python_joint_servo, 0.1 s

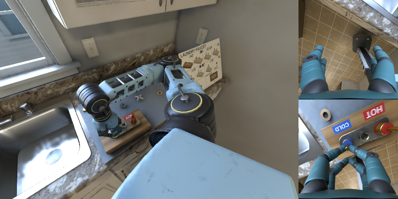R joints 65 65 -69 139 -103 99 32, 337 -210 115, 6 -7 -100, -78 -63 0, 3, tips 18 -11 131, 19 8 131, -19 8 130, -19 -5 130. L joints 4 120 21 117 -52 96 -56, 350 321 329, 0 0 -100, 0 -100 0, 112, tips 19 66 131, 19 -66 131, -19 -66 131, -19 66 131. Torso joints 780. Base. Head -63 47. Camera 89 -71 566, 31 -61 -73, -89 -45 0
right.servo_j([1.130, 1.137, -1.199, 2.430, -1.791, 1.730, 0.559])
right.gripper.move(0.003)
right.move_thumb(0.018, -0.011, 0.131)
right.move_index(0.019, 0.008, 0.131)
right.move_middle(-0.019, 0.008, 0.130)
right.move_ring(-0.019, -0.005, 0.130)
left.servo_j([0.074, 2.086, 0.361, 2.046, -0.911, 1.680, -0.981])
left.gripper.move(0.112)
left.move_thumb(0.019, 0.066, 0.131)
left.move_index(0.019, -0.066, 0.131)
left.move_middle(-0.019, -0.066, 0.131)
left.move_ring(-0.019, 0.066, 0.131)
torso.move(0.780)
base.move(0.000, 0.000, 0.000)
head.move(-1.099, 0.821)

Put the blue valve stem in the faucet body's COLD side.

right.servo_j([1.125, 1.135, -1.204, 2.431, -1.799, 1.727, 0.561])
right.gripper.move(0.000)
right.move_thumb(0.018, -0.008, 0.129)
right.move_index(0.019, 0.003, 0.128)
right.move_middle(-0.019, 0.002, 0.128)
right.move_ring(-0.019, 0.001, 0.128)
